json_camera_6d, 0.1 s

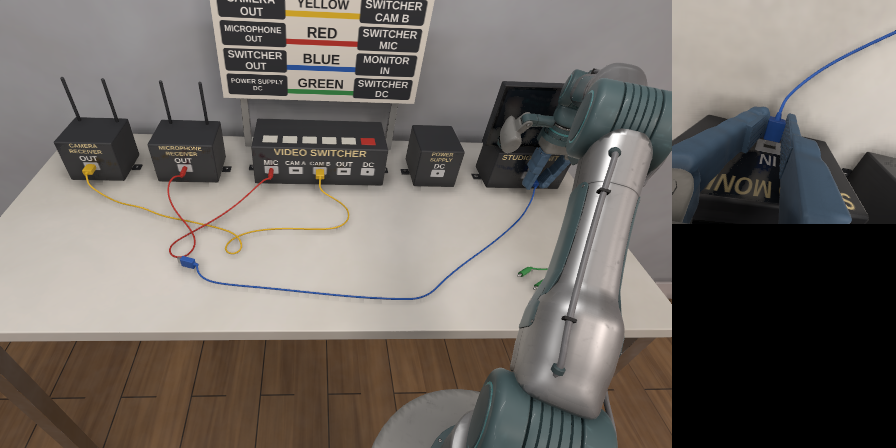R 490 -105 1022, -11 69 72, -99 -5 -10, 19. Base. Camera 637, 5 -73 -68
{"arm": {"position": [0.490, -0.105, 1.022], "rotation": [0.034, 0.723, -0.690, -0.993, -0.052, -0.105], "gripper": 0.019}, "base": [0.000, 0.000, 0.000]}

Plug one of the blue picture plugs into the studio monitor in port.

{"arm": {"position": [0.490, -0.106, 1.023], "rotation": [0.035, 0.723, -0.690, -0.993, -0.052, -0.104], "gripper": 0.000}, "base": [0.000, 0.000, 0.000]}
